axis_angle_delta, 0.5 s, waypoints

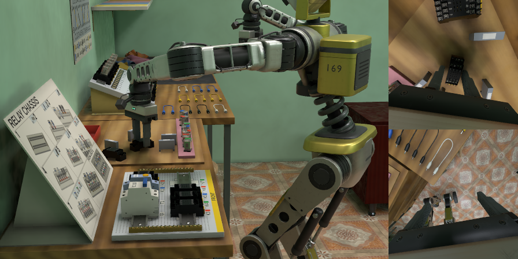R 384 -242 204, 0 0 -100, 0 -100 0, 110. L 426 376 34, 0 0 -100, 96 -27 0, 41. Base. Camera -574 1546 515, 54 -79 -28, -83 -56 -1

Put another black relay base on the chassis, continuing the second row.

left position: 0.0 0.0 0.8; gripper: 0.1
base: 0.0 0.0 0.0
